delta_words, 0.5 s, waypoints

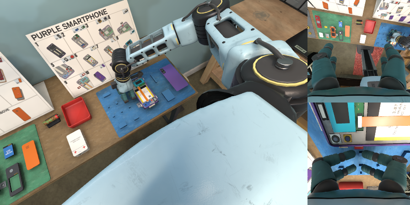R -139 615 336, -12 99 -7, 53 0 -85, 11, tips 19 -13 110, 19 13 109, -19 13 109, -19 -13 109. L -427 142 169, 0 100 0, 76 0 65, 112, tips 19 66 131, 19 -66 131, -19 -66 131, -19 66 131. Base. Head -40 64. Camera 1459, 0 90 44, 100 0 0

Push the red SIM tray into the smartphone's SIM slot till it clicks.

R right 2 away 1 close 10t500507499i500494500m500494500r500506500 L right 0 tipaway 0 B500500500 E500500
